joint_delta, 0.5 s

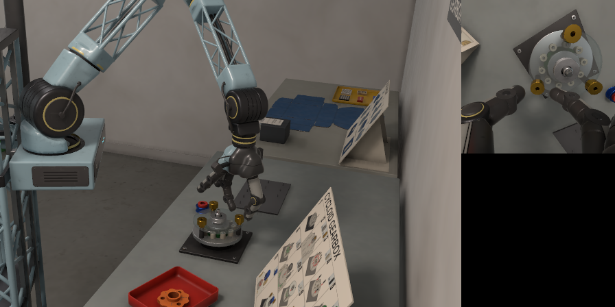R joints -29 40 -61 125 52 46 170, 549 -170 121, 0 0 -100, -56 83 0, 37, tips 0 -32 176, 30 125 157, 0 28 179, -30 125 156. Torso joints 543. Camera 334 -1448 792, 13 92 -37, 99 -12 5

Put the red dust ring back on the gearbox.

R484509476498507518494497t500502500i500500500m500501500r500500500
